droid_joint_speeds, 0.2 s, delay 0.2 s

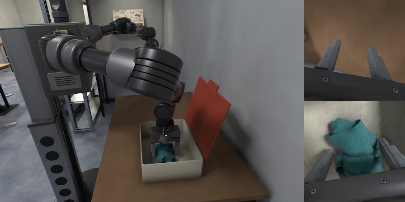R joints 89 55 -121 119 -62 -15 70, 396 -366 38, 1 0 -100, -99 17 -1, 84. L joints 101 41 -107 107 -56 17 133, 504 188 192, -5 -41 -91, 43 81 -39, 49. Torso joints 747. Base. Camera 214 -906 546, 22 88 -43, 97 -25 -3

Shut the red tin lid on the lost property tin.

[0.20, 0.07, 0.07, 0.16, -0.17, 0.14, 0.11, 0.58, -0.01, -0.38, 0.11, -0.46, 0.17, 0.29, -0.50, 0.53, 0.000, 0.000, 0.000, 0.00]
